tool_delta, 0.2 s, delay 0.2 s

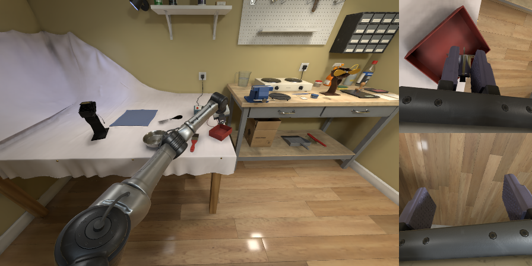R 443 275 -134, 0 100 0, 34 0 -94, 94. L 140 398 746, 22 87 45, 96 -26 3, 20. Base. Head 70 34. Camera 510, 0 56 83, 100 0 0

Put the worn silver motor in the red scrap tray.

R500500500 L491496517500500500480 B500500500
